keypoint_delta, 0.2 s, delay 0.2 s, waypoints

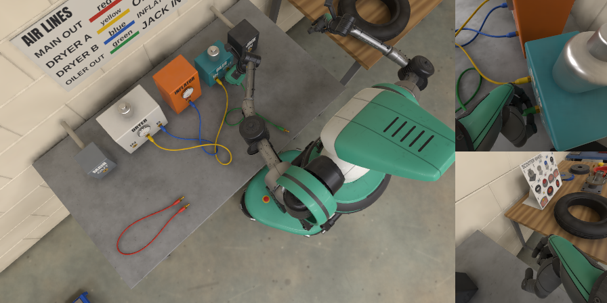R 372 1187 860, -63 77 10, 49 29 82, 13, tips 18 27 106, 17 67 107, 7 44 74, -10 40 66, -22 39 59. L 25 1313 714, -3 80 60, 58 -47 66, 1, tips 15 -35 105, 19 -58 109, 6 -45 63, -10 -43 56, -22 -41 51. Base. Camera 1347, 1 97 24, 100 -1 0

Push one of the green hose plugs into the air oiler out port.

R500501499497498496502500504t500500501i500500500m500500500r500500500l501500499 L500500498497502497503498503t503504501i499495498m500502508r500501507l501502507 B500500500
